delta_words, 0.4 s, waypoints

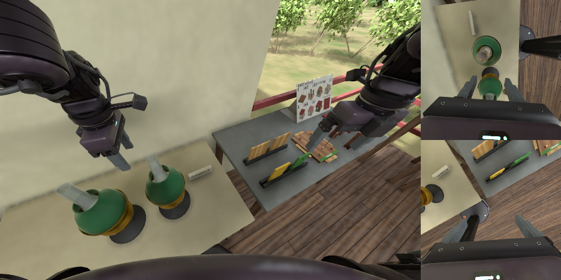R 320 279 233, 0 100 0, 100 0 3, 110. L -224 305 221, 0 100 1, 26 1 -97, 62. Base. Head -2 48. Camera 797, 0 74 67, 100 0 0

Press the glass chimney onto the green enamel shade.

R away 1 tipaway 0 L left 5 down 3 near 7 tipnear 1 B500500500
